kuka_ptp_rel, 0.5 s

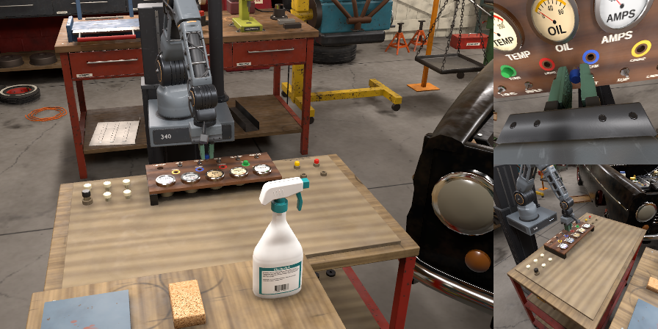R joints -11 21 127 1 31 8, 406 72 117, 0 1 -100, 5 -100 -1, 15. Torso joints 528. Base. Camera 1925 -62 845, -88 15 -45, 17 98 0

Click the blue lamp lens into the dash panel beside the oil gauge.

PTP_REL {A1 3.27, A2 2.38, A3 1.01, A4 -0.06, A5 -3.67, A6 -3.66}
GRIP(6.5)
